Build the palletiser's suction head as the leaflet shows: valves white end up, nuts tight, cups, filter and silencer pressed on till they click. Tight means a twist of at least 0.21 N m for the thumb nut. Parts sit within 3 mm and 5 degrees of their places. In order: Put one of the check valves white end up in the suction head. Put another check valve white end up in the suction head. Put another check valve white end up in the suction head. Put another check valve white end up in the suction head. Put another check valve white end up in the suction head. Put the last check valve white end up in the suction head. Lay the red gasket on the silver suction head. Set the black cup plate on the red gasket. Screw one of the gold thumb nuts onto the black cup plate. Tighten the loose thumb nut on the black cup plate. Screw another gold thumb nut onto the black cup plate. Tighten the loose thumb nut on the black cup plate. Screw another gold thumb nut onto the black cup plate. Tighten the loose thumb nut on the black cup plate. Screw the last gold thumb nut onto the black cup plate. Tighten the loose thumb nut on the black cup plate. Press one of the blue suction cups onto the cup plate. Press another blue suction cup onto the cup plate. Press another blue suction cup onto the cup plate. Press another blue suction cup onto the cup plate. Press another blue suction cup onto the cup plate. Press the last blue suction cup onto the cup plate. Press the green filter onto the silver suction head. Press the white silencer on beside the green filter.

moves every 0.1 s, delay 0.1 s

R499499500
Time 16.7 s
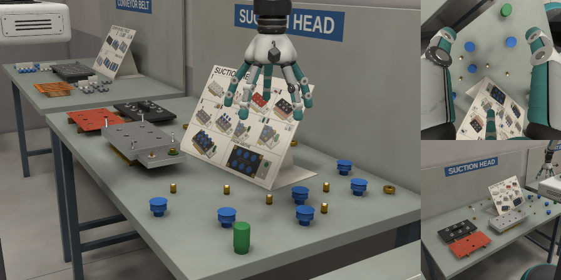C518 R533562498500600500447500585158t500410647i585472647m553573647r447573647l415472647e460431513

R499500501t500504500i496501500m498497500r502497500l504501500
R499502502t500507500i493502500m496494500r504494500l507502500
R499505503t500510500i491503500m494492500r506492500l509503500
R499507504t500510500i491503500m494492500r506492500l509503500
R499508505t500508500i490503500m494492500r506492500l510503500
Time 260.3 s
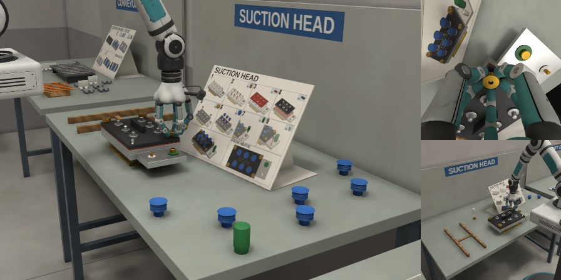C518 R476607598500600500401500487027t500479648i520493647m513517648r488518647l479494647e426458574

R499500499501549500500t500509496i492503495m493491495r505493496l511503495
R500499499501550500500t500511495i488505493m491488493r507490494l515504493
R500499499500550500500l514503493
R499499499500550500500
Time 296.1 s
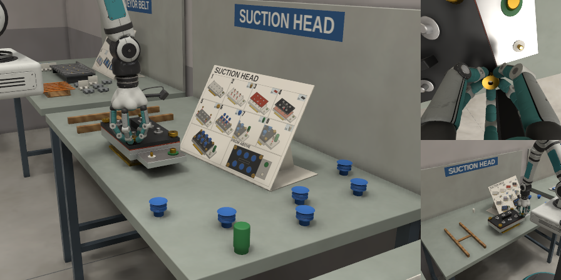C518 R448607583503600501426502433024t500480646i519494646m512516647r488516647l480493646e415448568

hold
hold
R500500499501499500500t500509496i489505494r506491495l510502495
R500500499501498500500t500504499i495502498m497495498r503496498l505501498
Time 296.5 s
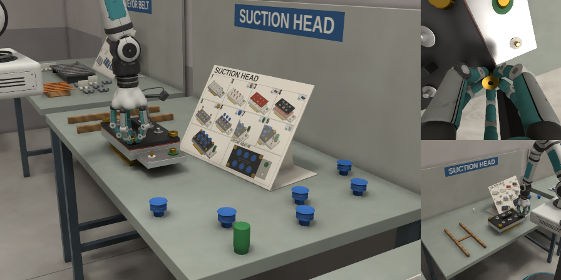C518 R448607583503600500422502437024t500480646i519494646m512516647r488516647l480493646e415448568

R499500499500497500500t500499500i500499500m500500501r500500501l500500501
R499500500500494499500i501500500m501500500r500501500l499500500
R500500500500479499500m501501499
R500500499500463500500t500499499i501500499r500501499l499500499
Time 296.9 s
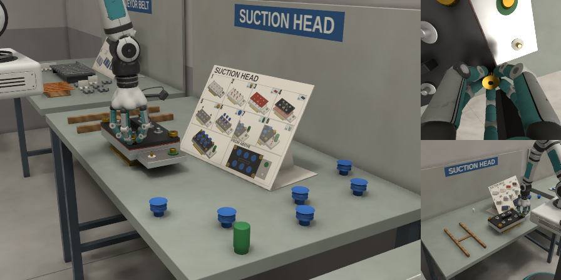C518 R448607583503600501428503430027t500478647i521494647m513517648r487517647l479493647e415448568

R500500499500456500500t500498499i501499499m501501499r499502499l498499499
R500499499500455500500t500495500i505498500m503504500r497505499l495498500
R500499499500454500500i505498500m503504500
R500499499500453500500r498503500l497499501
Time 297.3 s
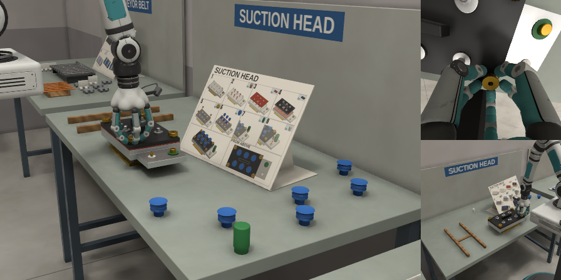C518 R448607583502600502496502400036t500474647i524492646m515520647r485521646l475491646e416448567

R499499499500452500500
R499499499500451500500
R500499499500451500500
R500499499500450499500
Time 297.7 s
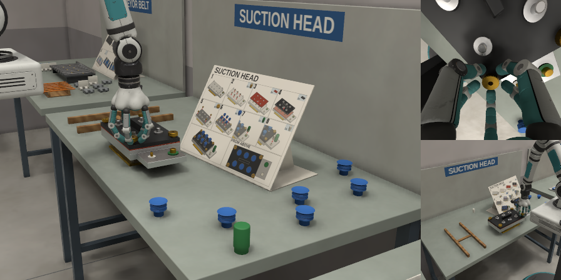C518 R448607583500600503557502418038t500473647i526492646m516522647r484522646l474491647e416448567

R499499499500448499500
R499499499499447500500
R500499499499447500500
R500499500500446499500
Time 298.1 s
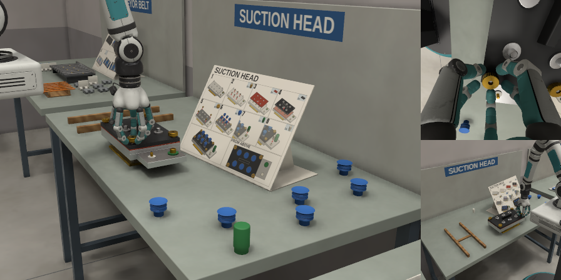C518 R448607583499600501599501484038t500473647i526492646m516522647r484522646l474491647e416449567

R499499500500445499500
R499499499500445499500
R500499499500445500500
R500499499500445500500
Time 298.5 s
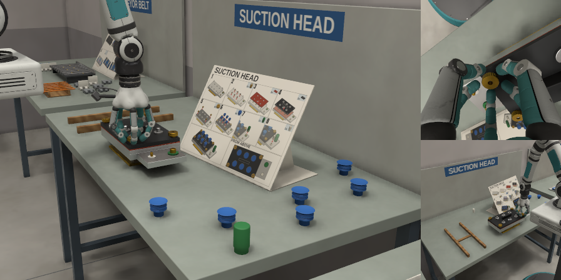C518 R448607583499600501578500563038t500473647i526492646m516522647r484522646l474491647e416449568

R499499499500446499500
R499499499500447499500
R499499499500447499500
R500499499500447500500
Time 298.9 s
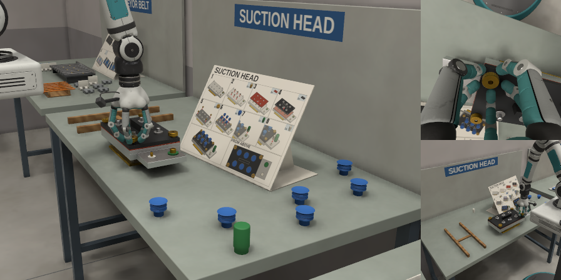C518 R448607583500600500506500600038t500473647i526492646m516522647r484522646l474491647e416448568

R500499499500448500500
R499499499500449499500
R499499499500450499500
R499499499500450500500
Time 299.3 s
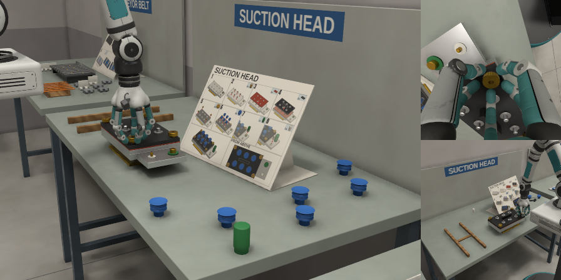C518 R448607583501600500433500574038t500473647i526492646m516522647r484522646l474491647e416448568

R500499498500450500500
R500499498500450500500
R499499499500450500500
R499499499501459500500
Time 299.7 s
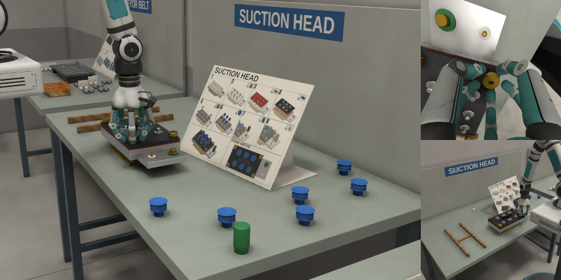C518 R448606583500600500400500507038t500473647i526492646m516522647r484522646l474491647e416448568

R499499499501480500500
R500500499500495500500
hold
hold
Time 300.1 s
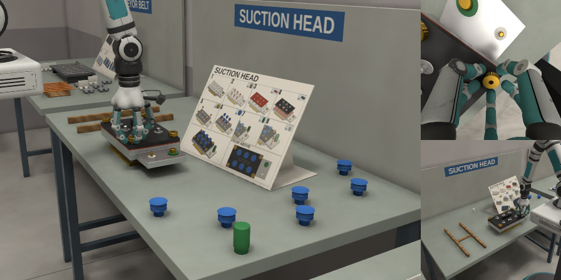C518 R448607583500600501402500479038t500473647i526492646m516522647r484522646l474491647e416448568

R499499499500501500500t500503500i498501500m498497500r501498500l503501500
R499499499500502500500t500505500i496501500m497496500r502497500l505502500
R500499499500503500500t500505500m497496500r502497500l505502500
R500499499500503500500t500505500i496501500m497496500r502497500l505502500
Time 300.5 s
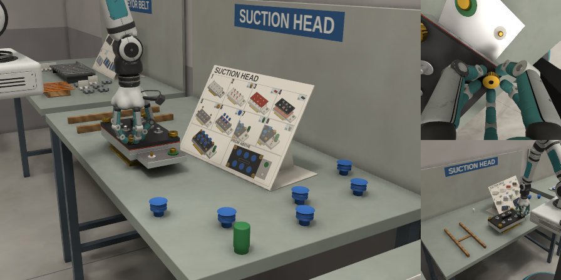C518 R448607583500600500402500481032t500476647i524492646m514519647r485520646l477492647e416448568

R500499499500503500500t500505500i496501500m497496500r502497500l505502500
R499499499500506499500t500505500i496501501m499499500r502497501l505502500
R499499499501523500500t500500499i495501500r502496500l501500499
R499500499501541500500t500503499i498501499m496496498r501498499l504501498
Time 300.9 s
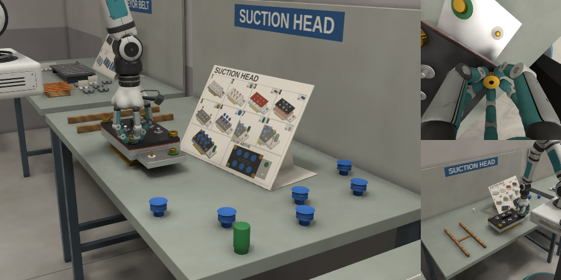C518 R448606583501600500400501492027t500480648i521493648m514518648r487518647l480494648e415448568

R499500499500548500500t500507496i493503495m493491495r503495496l508502495
R499500499500550501500t500510496i489505494m491488493r506491494l513503494
R499500499500550501500t500511495i488505493m491488493r507490494l514504493
R499499499500550500500t500510495r506491495l513504494
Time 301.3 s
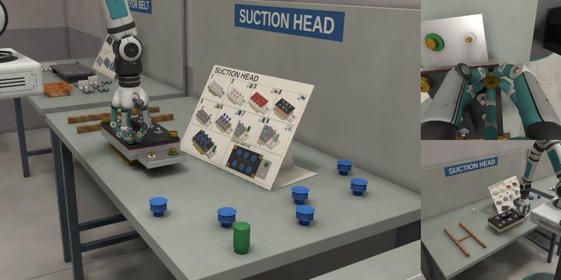C518 R448607583500600500427500568025t500481647i519493646m512517647r488517646l481494646e416448568

R499499499500551500500
R499499500500551500500
R499499500501550500500
R499499500501550500500
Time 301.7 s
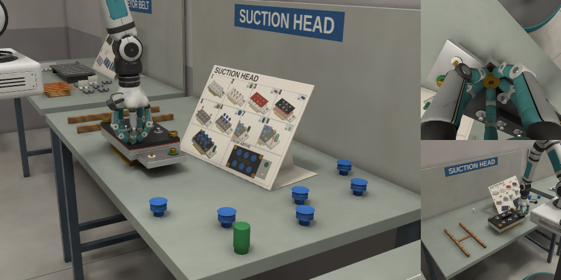C518 R448607583501600501495500600024t500480647i519493646m512516647r488517646l481494647e416448568

R500499500500550501500
R500499500500550501500i490506494
R500499500501551500500
R500499500501551500500
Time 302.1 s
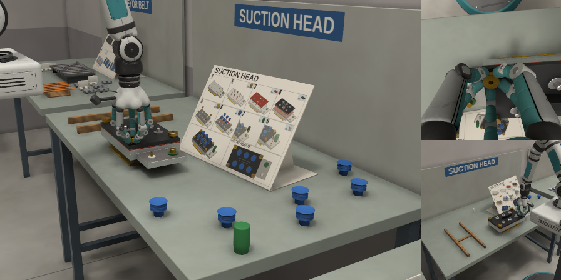C518 R448607583500600500559500581024t500480647i519493646m512517647r488517646l481494647e416448568

R500499500500550500500
R500499500500550500500
R500499500501550500500
R500499500501551500500
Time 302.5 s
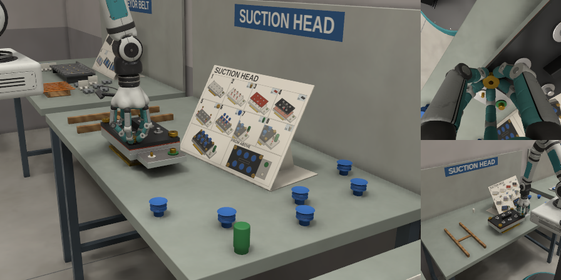C518 R448607583500600500599500517024t500481647i519493646m512517647r488517646l481494647e416448568

R500499500500551500500
R500499500500550500500
R500499499501550500500
R500499499501550500500
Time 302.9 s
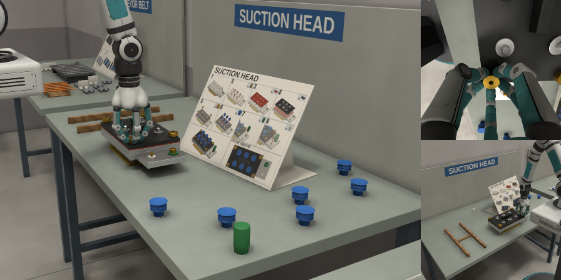C518 R448607583500600500583500444024t500481647i519493646m512517647r488517646l481494647e416448568

R500499499500550500500
R500499499500551500500
R500499499501551500500
R500499499501550500500
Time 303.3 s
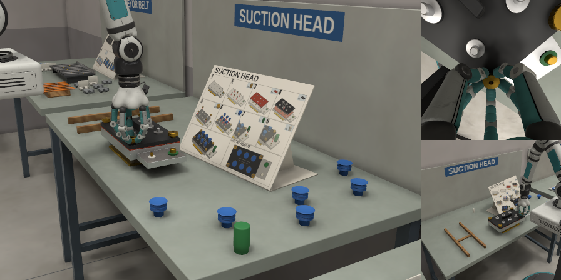C518 R448607583500600500519500402024t500481647i519493646m512517647r488517646l481494647e416448568

R500499499500550500500
R500499499500550500500
R500499499500550500500m493487492r506490494
R500499499500545500500
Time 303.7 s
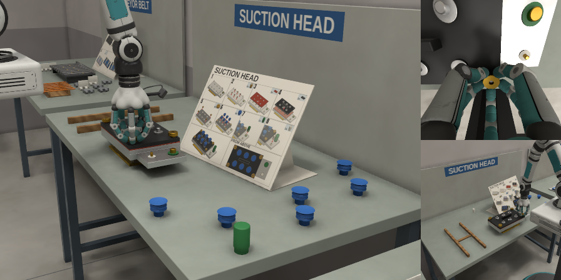C518 R448607583500600501446500416024t500481647i519493646m512517647r488517646l481494647e416448568

R499499499500527500500
hold
hold
Ri490505495m492488494r505491495l512504494
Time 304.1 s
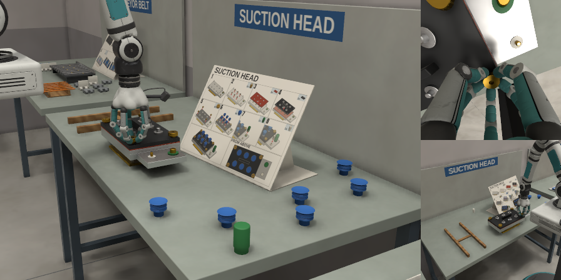C518 R448607583500600500421500439024t500481647i520493646m513517647r488517646l481494647e416449568

R500499499500499500500t500504498i495503498m496494497r503496498l506502497
R500499499500498500500t500499500i499500500m500499500r500500501l500500501
R500499499500497500500i501500500m501500500r500501500l499500500
R499499499500494500500m501500500
R500500499500477499500t500499499i501500499m501500499r500501499l499500499
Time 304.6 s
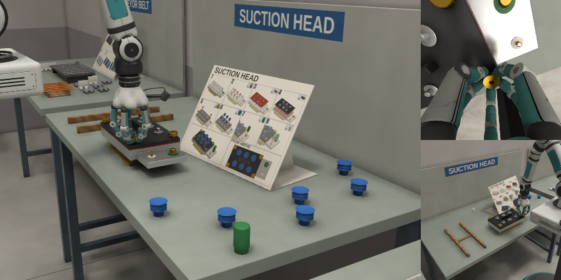C518 R448607583500600500423500436027t500479647i521493647m513518648r487518647l480494648e416448568

R500500498500459499500i501499499m501501499r499501499l499500499
R499499498500451500500t500494500i505498500m503504499r497504500l494498500
R499499499500450500500r496505500l494498500
R499499499500450500500i503499501m502503500l496499500
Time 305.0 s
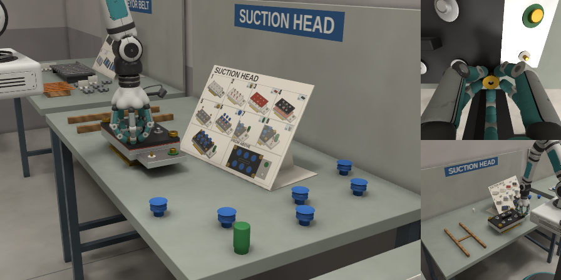C518 R448607583500600500465500406032t500477646i523492646m515519647r486520646l478493647e416448568

R499499499500450500500m500501500r499501500
R500499499500450500500r501499500
R500499499500450500500
R500500499500450500500
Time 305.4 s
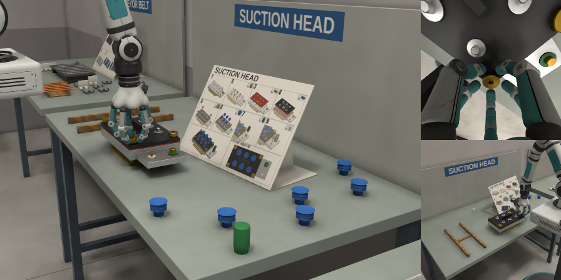C518 R448607583500600500541500409039t500473647i526491647m516522647r483523646l474492647e416448568

R500500499500449500500
R499499499500449500500
R499499499500450500500
R500499499500450500500
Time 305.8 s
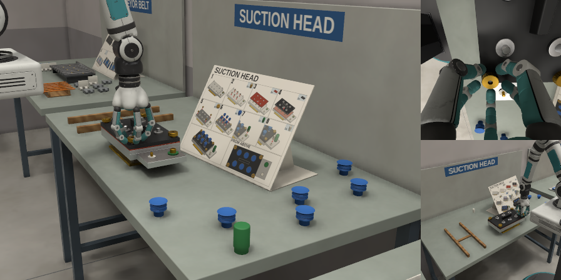C518 R448607583500600500593500463038t500473647i526491647m516522647r484522646l474492647e416448568

R500499499500450500500
R500499499500450499500
R499499499500449499500
R499500499500449500500
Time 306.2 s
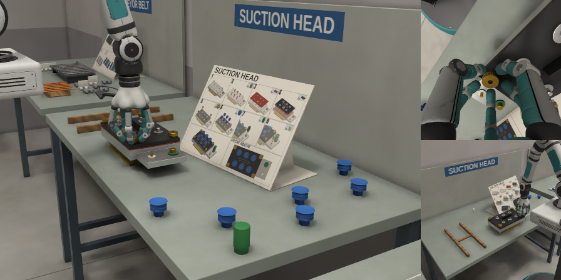C518 R448607583501600500592499538038t500473647i526491647m516522647r484522646l474492647e416448568

R499500499500450500500
R500499499500450500500
R500499499500450500500
R499499499500450500500
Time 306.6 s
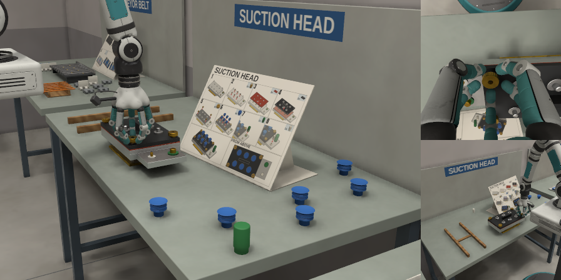C518 R448607583500600501539499592038t500473647i526491647m516522647r484522646l474492647e416448568

R499499499500450499500
R500499499500450499500
R500500499500449500500
R499500499500449500500
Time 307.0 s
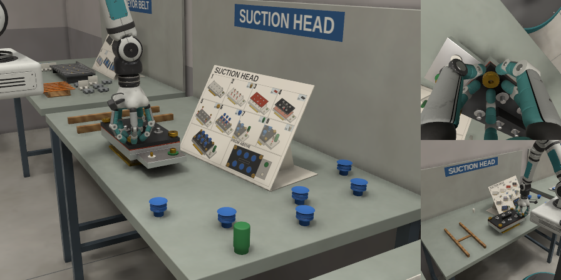C518 R448607583501600501464500593038t500473647i526491647m516522647r484522646l474492647e416448568

R499499499500450499500
R499499499500450499500
R499499499500450500500
R500499499500450500500
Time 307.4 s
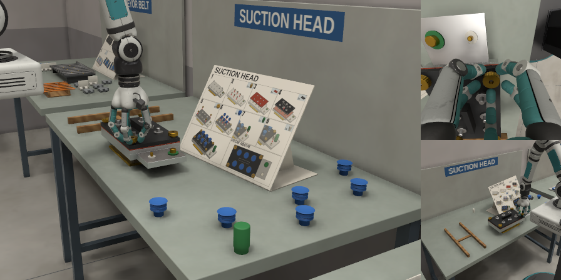C518 R448607583500600501409500541038t500473647i526491647m516522647r484522646l474492647e416448568

R500499499500455499500
R500499499500473499500
R499499499500491500500
hold
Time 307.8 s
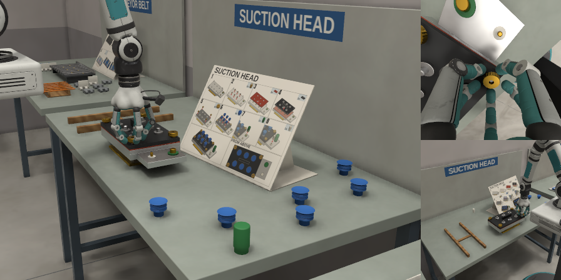C518 R448607583501600501402501481038t500473647i526491647m516522647r484522646l474492647e416448568

hold
R500500499500502500500t500502500i498501500m499498500r501499501l502501500
R500500498500503500500t500505500i495502500m497496500r502497501l505501500
Rt500505500i495502500m497496500r503496500
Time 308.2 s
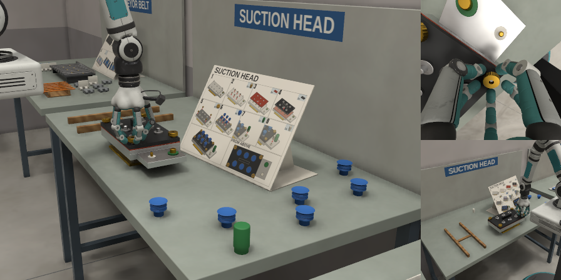C518 R448607583500600500402500481037t500474647i525492647m515521647r484522647l475492647e416448568

R499499499500502500500t500505500i494502500m497495500r503495500l505502500
R499499499500503500500t500505500i494502500m497495500r503495500l505502500
R499499499500506500500t500505500i499501500m497495500r503495500l505502500
R499499499500523500500t500502499i496502498m498497498r502497498l503501498
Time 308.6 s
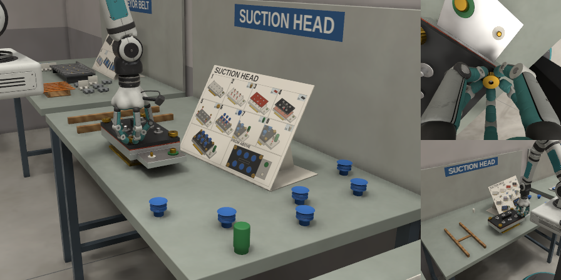C518 R448607583500600500401500486027t500479647i520493648m513517648r487518648l480493648e416448568

R499500499501541500500t500505496i491503495m495494495r505493495l508502495
R500500499501549500500t500509495i486505493m492490493r507490493l512503493
R500499499500550500500t500510495i486506492m491490493r507489493l512504493
R500499500500550501500t500509496
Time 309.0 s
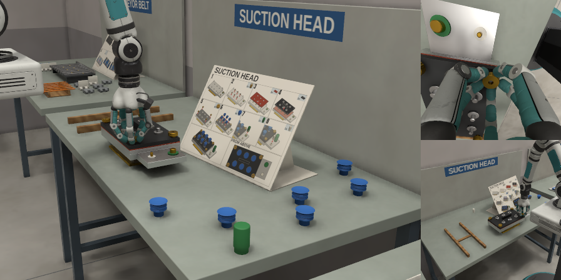C518 R448607583500600501407500536025t500480646i519493647m512516647r488517647l481494646e416448568

R500499500500550501500
R500499499500550500500i487506493m492490494
R499499500500550500500
R499499500501551500500
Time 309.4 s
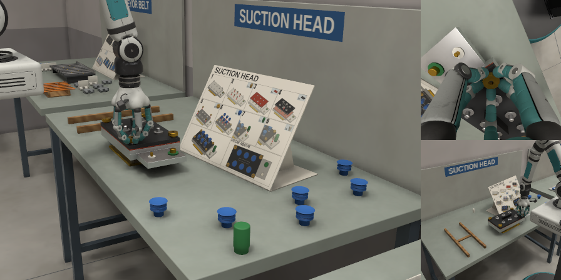C518 R448607583500600500467500594024t500480646i519493647m512516647r488517646l481494646e416449568

R500499499501551500500
R500498500500550500500
R500499500500550500500
R500499499500550500500
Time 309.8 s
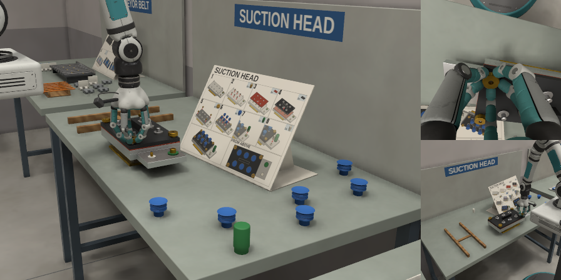C518 R448607583500600500542500591024t500480647i519493647m512516647r488516646l481493646e416449568

R500498499501550500500
R500499500501551500500
R500499499500551500500
R500498499500550500500
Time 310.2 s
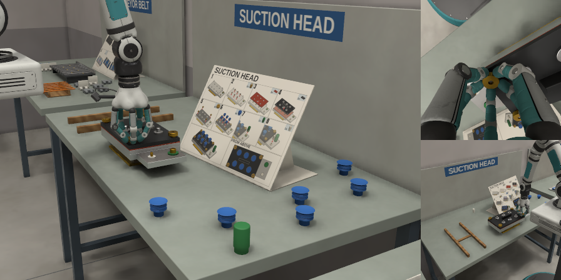C518 R448607583500600501590499544024t500480647i519493647m512516647r488516646l481493646e416449568

R500499500501550500500
R500499499501550500500
R500498499500550500500
R500499499500550500500m494489494r507489494
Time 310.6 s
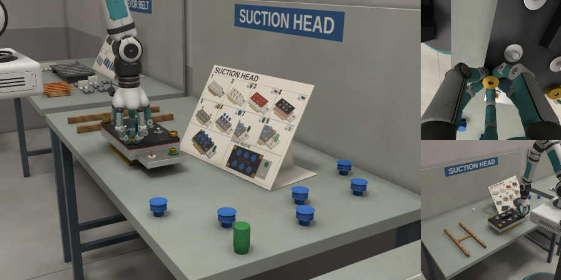C518 R448607583500600501595500469024t500480647i519493647m512516647r488516646l481493646e416449568

R500499499501550500500
R500499499501550500500
R500499499500550500500
R500499499500551500500
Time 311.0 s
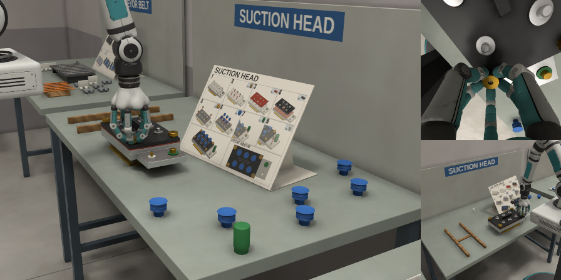C518 R448607583500600501547500412024t500480647i519493647m512516647r488517647l480493646e416449568

R499499499500551500500
R499499499501550500500
R500499499501550500500
R500499499500550500500
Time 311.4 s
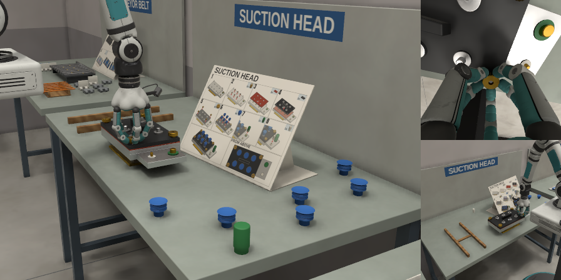C518 R448607583500600501463501407024t500480647i519493647m512516647r488517647l481494646e416449568

R499499499500545500500
R499499499500527500500
hold
Rt500507496i490506495m494491495r505490495l509503496
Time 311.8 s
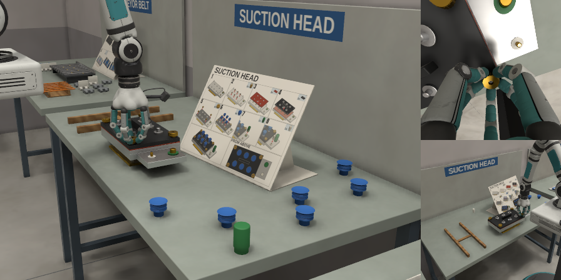C518 R448607583501600500421501438024t500480647i519493647m512516647r488517647l481494646e416449568

Rt500506497i492506496m495492496r504492496l507502497
Rt500504498i494504497m497495497r503494497l505502498
R500499499500499500500t500501499i498501499m499498499r501498499l502501499
R500499499500498500500t500499500i500499500m500500499r500501500l500500499
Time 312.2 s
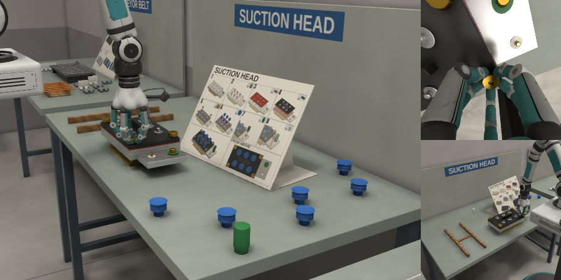C518 R448607583501600500421501439025t500480647i519494647m512517647r488517647l480493646e416449568

R499499499501497500500m501500500
R499499499501493500500i500500499m501500500r500501500l499500500
R500499499500475500500t500499500i501500499m501500500l499500500
R500499499500458500500t500497500i503499500m502502500r498503500l497499500
